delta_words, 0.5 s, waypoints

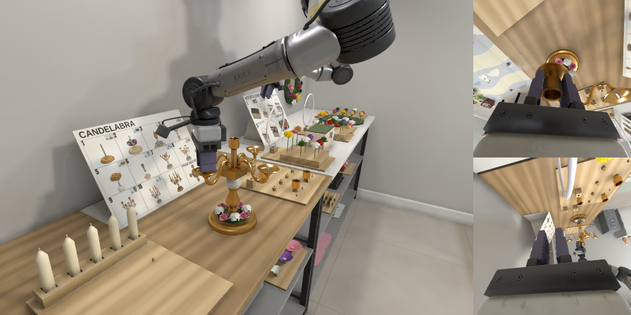R 138 172 1323, -29 82 -49, 85 0 -52, 15. L -69 254 647, 1 100 1, -31 -1 95, 30. Base. Camera 473, 1 34 94, 100 -2 0

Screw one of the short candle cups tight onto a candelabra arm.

R right 0 L right 0 cw 22 close 5 B500500500
